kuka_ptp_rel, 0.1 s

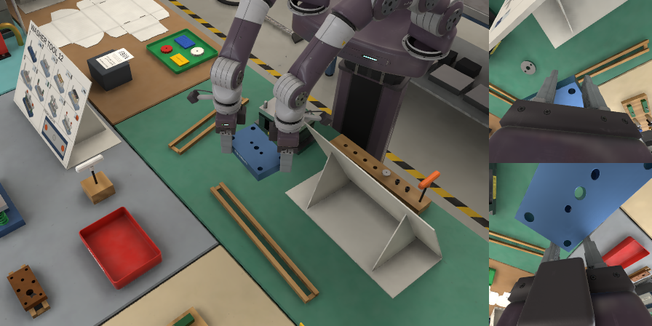R joints -8 50 24 53 -1 55 -111, 580 -117 1064, -1 -2 -100, 86 50 -1, 47. L joints -17 50 14 67 0 49 -42, 546 43 1063, -1 1 -100, 86 51 0, 47. Torso joints 880. Base. Camera 1297 441 1974, -55 -39 -74, -58 82 0

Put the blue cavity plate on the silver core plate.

R: PTP_REL {A1 0.00, A2 0.07, A3 -0.04, A4 -0.07, A5 0.00, A6 0.04, A7 0.00}
R: GRIP(43.5)
L: PTP_REL {A1 0.01, A2 0.06, A3 -0.02, A4 -0.06, A5 0.01, A6 0.04, A7 -0.01}
L: GRIP(44.1)
SET_base({forward -2.5, left -3.4, turn_left 0.00})
